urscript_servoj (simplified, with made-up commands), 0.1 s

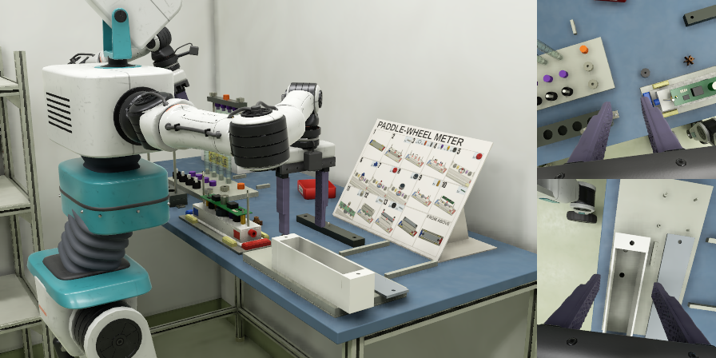R joints 113 88 -106 132 -84 94 -44, 310 -353 134, 0 1 -100, 100 -3 0, 78. L joints 103 72 -72 134 99 -97 53, 373 262 249, 33 -6 -94, -18 -98 0, 44. Torso joints 384. Base. Camera -457 -1385 550, 54 81 -24, 83 -55 -1
right: servoj([1.9794, 1.5308, -1.8518, 2.3020, -1.4681, 1.6440, -0.7624])
right: rq_move(100)
left: servoj([1.7982, 1.2502, -1.2565, 2.3313, 1.7240, -1.6974, 0.9219])
left: rq_move(168)
set_torso([0.384])
set_base([0.000, 0.000, 0.0000])

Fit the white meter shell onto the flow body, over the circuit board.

right: servoj([1.9764, 1.5408, -1.8484, 2.2982, -1.4806, 1.6523, -0.7676])
left: servoj([1.7986, 1.2491, -1.2569, 2.3317, 1.7232, -1.6984, 0.9230])
